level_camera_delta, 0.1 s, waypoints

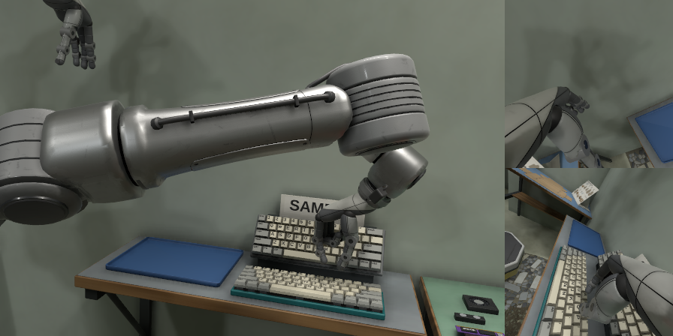R 181 327 878, 0 100 -1, -81 0 59, 10, tips 15 32 135, 17 70 136, 7 47 80, -11 44 71. L -375 -34 1002, 0 100 0, -5 0 -100, 104, tips 9 10 133, 25 -112 135, 6 -113 135, -11 -113 131. Base. Camera 407, 1 17 99, 100 -6 0

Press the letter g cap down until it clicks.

R517498495500556499501t500500499i500500500m500500499r500500499 L500500500500500500500 B500500500
